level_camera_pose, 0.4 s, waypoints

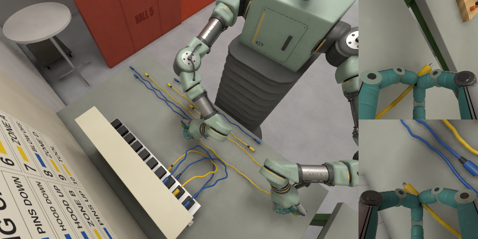R 4 780 373, -54 74 39, 60 67 -44, 3, tips 0 -7 129, 10 4 133, -9 3 133. L 410 780 12, 47 74 -48, 52 -67 -53, 3, tips 0 7 129, 10 -4 133, -10 -4 133. Base. Camera 839, -3 88 48, 100 3 0
R501695343446574539560567456003t500500500i500500500m500500500 L602695253547574452552433447003t500500500i500500500m500500500 B500500500

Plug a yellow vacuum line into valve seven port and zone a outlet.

R501695343446574539560567456000t500502499i489496493m511496493 L602695253547574452552433447000t500499500i489504493m510503493
